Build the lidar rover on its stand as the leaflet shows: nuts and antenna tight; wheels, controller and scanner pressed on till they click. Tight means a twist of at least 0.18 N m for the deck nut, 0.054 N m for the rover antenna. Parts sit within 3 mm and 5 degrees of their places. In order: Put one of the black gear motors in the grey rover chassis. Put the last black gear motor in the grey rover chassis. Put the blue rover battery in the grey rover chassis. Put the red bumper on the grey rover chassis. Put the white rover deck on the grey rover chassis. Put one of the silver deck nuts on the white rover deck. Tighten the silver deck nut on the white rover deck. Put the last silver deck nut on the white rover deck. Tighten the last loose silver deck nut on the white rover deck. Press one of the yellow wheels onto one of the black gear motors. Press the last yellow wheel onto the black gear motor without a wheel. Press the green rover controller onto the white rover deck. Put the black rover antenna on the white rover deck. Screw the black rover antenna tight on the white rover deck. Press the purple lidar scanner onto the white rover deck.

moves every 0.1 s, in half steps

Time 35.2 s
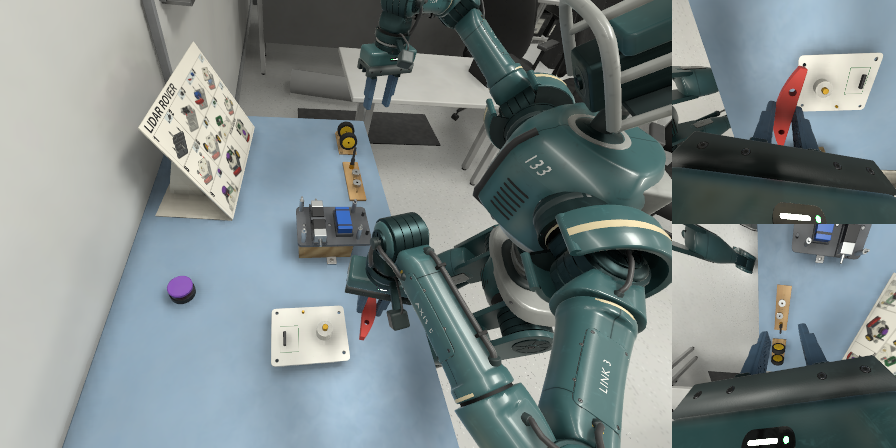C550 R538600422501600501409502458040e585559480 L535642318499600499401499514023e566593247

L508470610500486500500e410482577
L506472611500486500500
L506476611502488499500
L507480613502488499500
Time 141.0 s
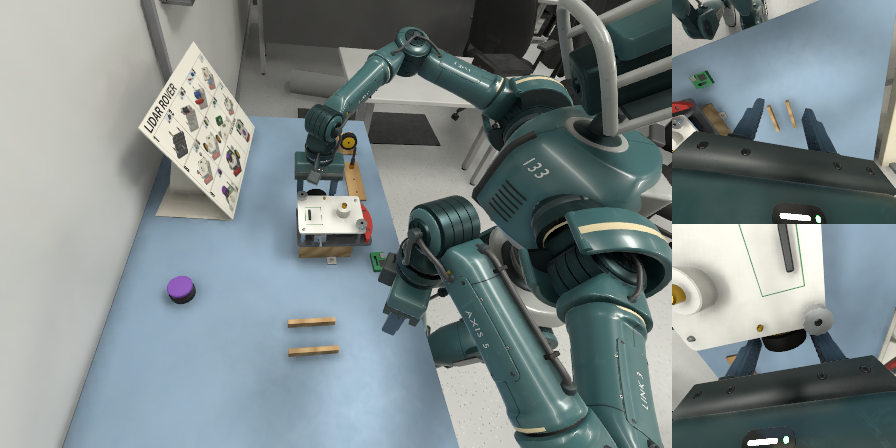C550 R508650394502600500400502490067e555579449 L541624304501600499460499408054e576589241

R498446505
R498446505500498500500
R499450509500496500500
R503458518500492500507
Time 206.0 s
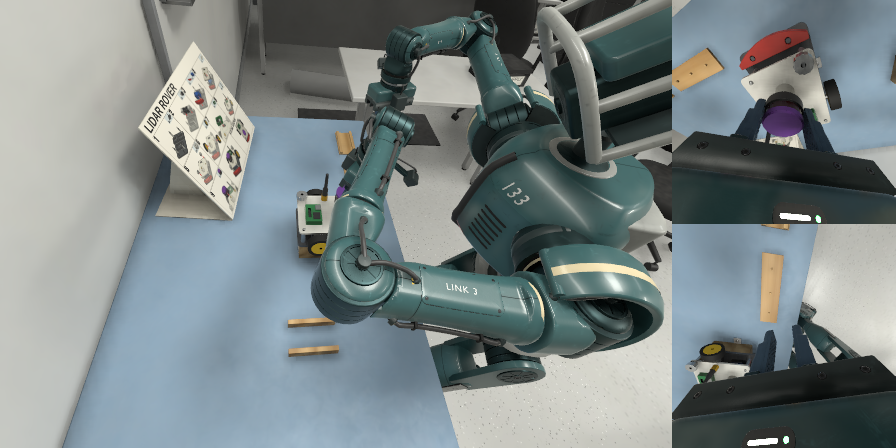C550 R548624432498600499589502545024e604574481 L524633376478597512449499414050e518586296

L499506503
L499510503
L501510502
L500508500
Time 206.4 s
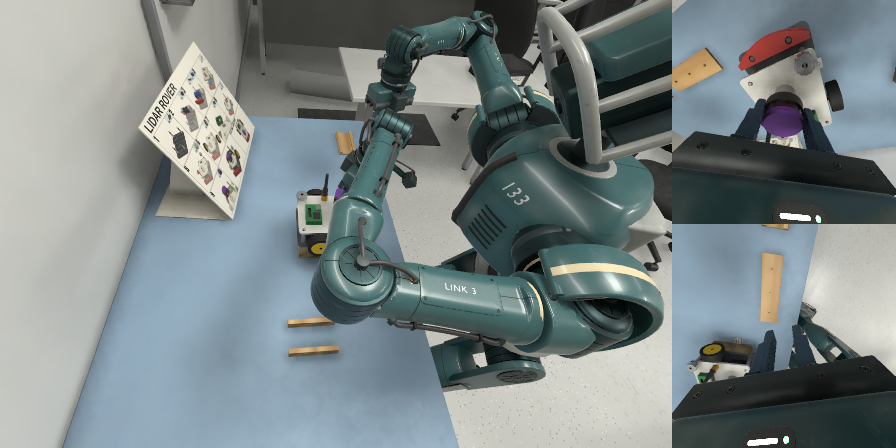C550 R548624432498600499589502545024e604574481 L523635376478597512449499414050e518586297

L500506500
hold
hold
hold
L500504500
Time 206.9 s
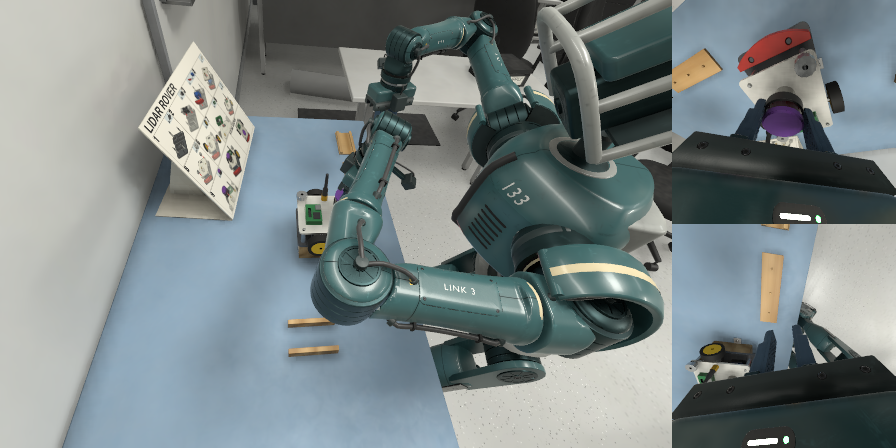C550 R548624432498600499589502545024e604574481 L523636376478597512449499414050e518587297

L500510500
L500512500
L500510500
L502510499
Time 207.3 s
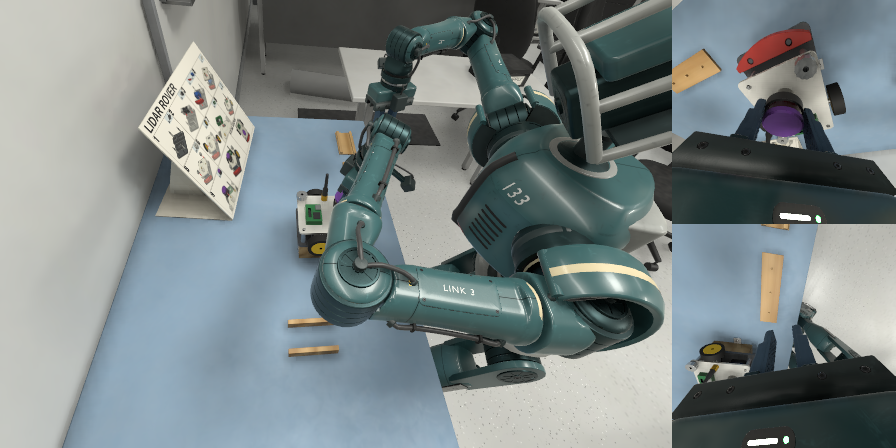C550 R548624432498600499589502545024e604574481 L523637376478597512449499414050e518588297

L500508500499500498500
L500504500
L500500500
L500496500
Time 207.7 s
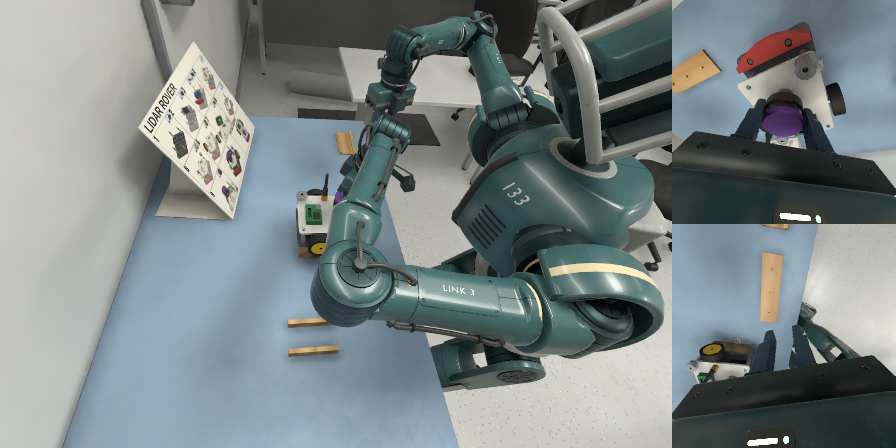C550 R548624432498600499589502545024e604574481 L523637376478597512449499414050e518588297

L500494500
L500492500500498500500
hold
hold
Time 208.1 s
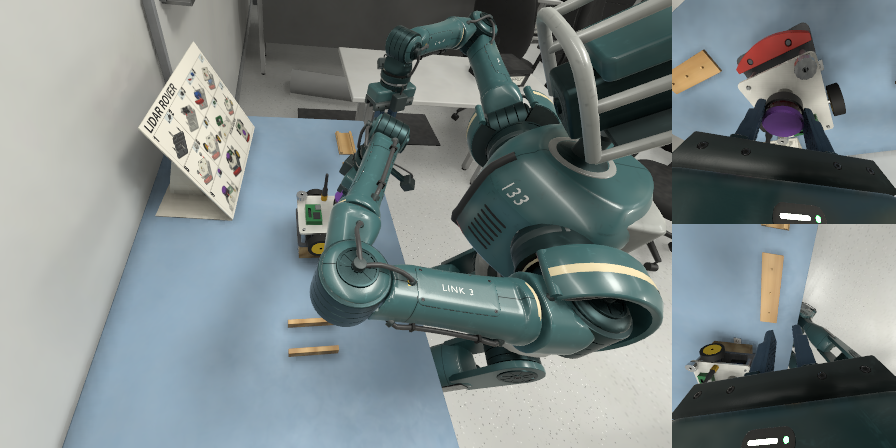C550 R547624432498600499589502545024e604574481 L523637376479597512449500414050e518588297

L502496499
L502498499501500502515
L502498499500500500511
hold
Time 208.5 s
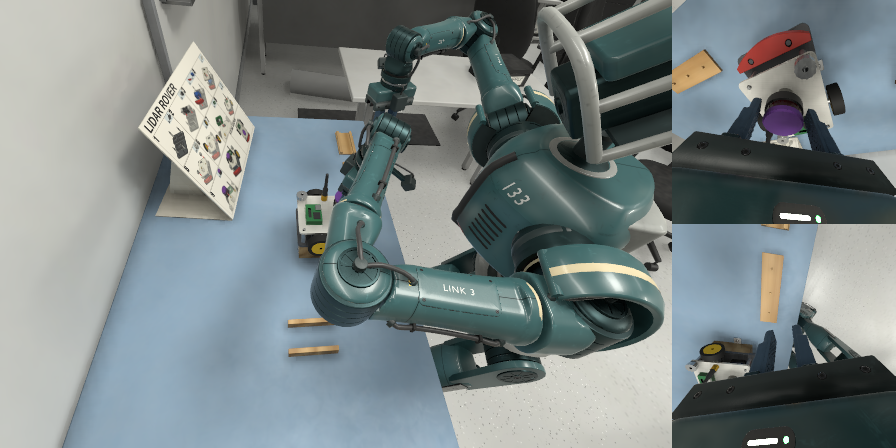C550 R548624432498600499589502545024e604574481 L523637376479597512449500414061e518588296

hold
L500502500
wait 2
L500480500
L501460497
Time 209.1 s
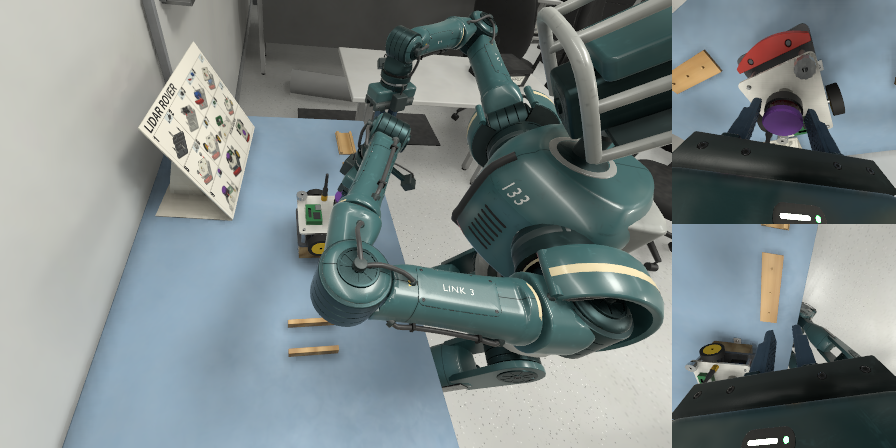C550 R548624432498600499589502545024e604574481 L523637376479597512449500414061e518587297

L502450493500498500500
L500454483497496499500
L502462454497490497500
L503472424497486493500e503484437
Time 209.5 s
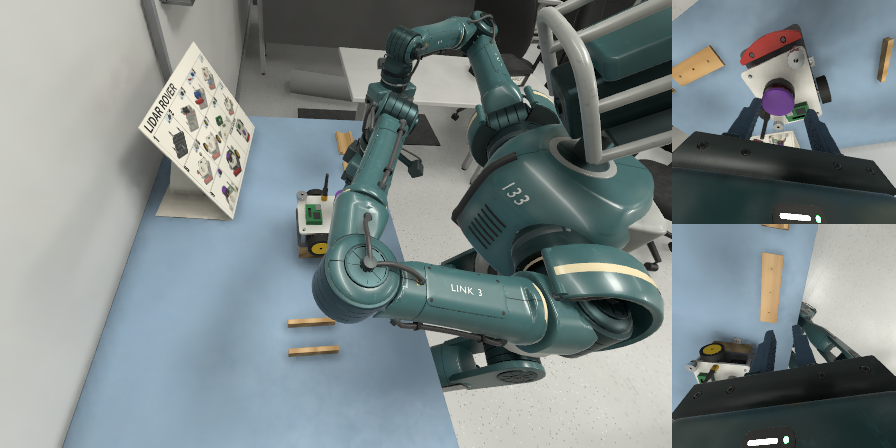C550 R548624432498600499589502545024e604574481 L524626371480597510452499412061e518583293

L504482400496482491500e508490414
L505490391496478489500
L507496390493476488500
L506500393493478488500
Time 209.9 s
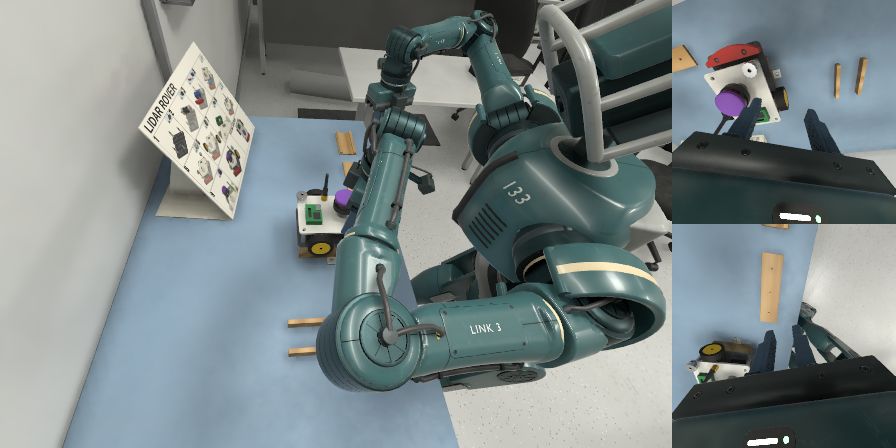C550 R548624432498600499589502545024e604574481 L525623349486599505466500406061e521582274

L507502390495478487500
L507504390497478486500
L506504388497476486500
L506504388495478487500
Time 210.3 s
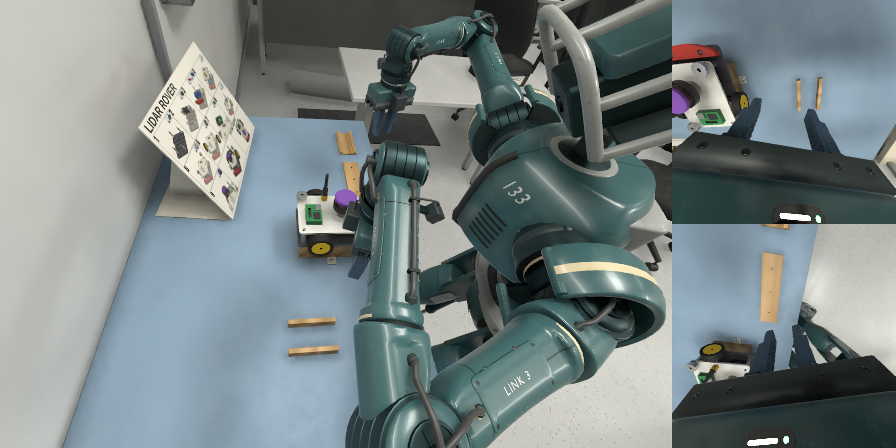C550 R548624432498600499589502545024e604574481 L527623326494600501482500402061e530586252

L507504405496482489500
L506504427497486493500
L504502454498490494500
L503500473499494496500
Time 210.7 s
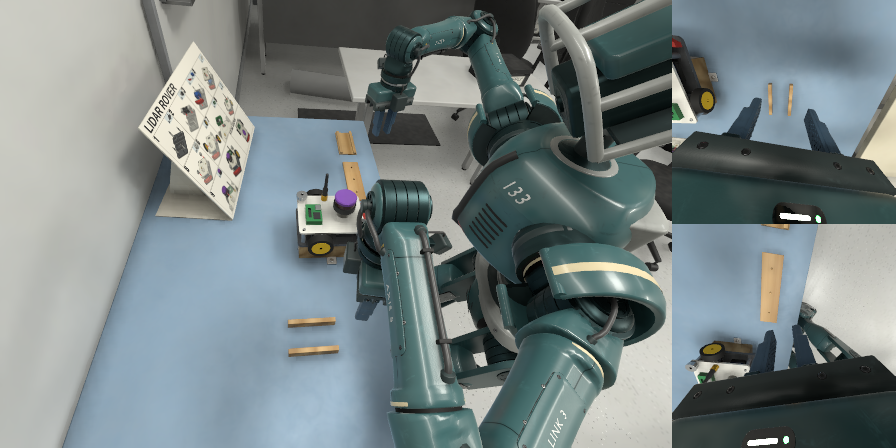C550 R548624432498600499589502545024e604574481 L528624310500600499493499400061e540588239

L500500489
hold
hold
L500500500
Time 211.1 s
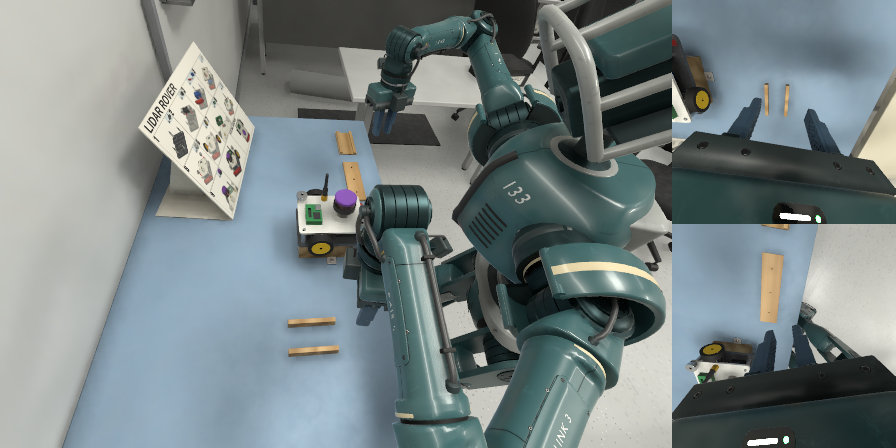C550 R548624432498600499589502545024e604574481 L528624308501600499494499400061e541588238

hold
hold
hold
hold
